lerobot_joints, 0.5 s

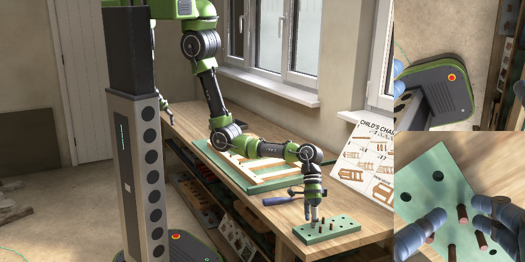R joints 76 12 84 -29 -76 -118, 165 -709 37, 9 2 -100, 70 71 8, 24, tips 0 -21 145, 12 20 147, -12 20 147. L joints 57 -20 129 39 -97 111, 276 400 115, 0 1 -100, 94 -35 -1, 111, tips 0 65 146, 12 -63 147, -12 -63 147. Torso joints 601. Base. Camera -853 -1361 774, 59 74 -32, 78 -63 -3
{"right_j1.pos": 75.7, "right_j2.pos": 11.7, "right_j3.pos": 84.4, "right_j4.pos": -29.2, "right_j5.pos": -75.9, "right_j6.pos": -117.9, "right_grip.pos": 19, "right_thumb_x.pos": 0.0, "right_thumb_y.pos": -21.2, "right_thumb_z.pos": 145.2, "right_index_x.pos": 11.5, "right_index_y.pos": 20.1, "right_index_z.pos": 146.6, "right_middle_x.pos": -11.5, "right_middle_y.pos": 20.1, "right_middle_z.pos": 146.8, "left_j1.pos": 57.4, "left_j2.pos": -20.2, "left_j3.pos": 129.4, "left_j4.pos": 39.0, "left_j5.pos": -97.3, "left_j6.pos": 111.2, "left_grip.pos": 88, "left_thumb_x.pos": 0.0, "left_thumb_y.pos": 64.9, "left_thumb_z.pos": 145.6, "left_index_x.pos": 11.5, "left_index_y.pos": -63.1, "left_index_z.pos": 146.7, "left_middle_x.pos": -11.5, "left_middle_y.pos": -63.2, "left_middle_z.pos": 146.8, "t1.pos": 601.3, "forward.pos": 0.0, "left.pos": 0.0, "turn_left.pos": 0.0}

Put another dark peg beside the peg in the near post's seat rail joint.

{"right_j1.pos": 75.6, "right_j2.pos": 11.5, "right_j3.pos": 84.2, "right_j4.pos": -29.3, "right_j5.pos": -75.5, "right_j6.pos": -117.6, "right_grip.pos": 19, "right_thumb_x.pos": 0.0, "right_thumb_y.pos": -21.3, "right_thumb_z.pos": 145.2, "right_index_x.pos": 11.5, "right_index_y.pos": 20.8, "right_index_z.pos": 146.7, "right_middle_x.pos": -11.5, "right_middle_y.pos": 19.9, "right_middle_z.pos": 146.8, "left_j1.pos": 57.4, "left_j2.pos": -20.2, "left_j3.pos": 129.4, "left_j4.pos": 39.0, "left_j5.pos": -97.3, "left_j6.pos": 111.1, "left_grip.pos": 88, "left_thumb_x.pos": 0.0, "left_thumb_y.pos": 64.9, "left_thumb_z.pos": 145.7, "left_index_x.pos": 11.5, "left_index_y.pos": -63.3, "left_index_z.pos": 147.0, "left_middle_x.pos": -11.5, "left_middle_y.pos": -62.9, "left_middle_z.pos": 146.5, "t1.pos": 601.3, "forward.pos": 0.1, "left.pos": -0.2, "turn_left.pos": 0.0}
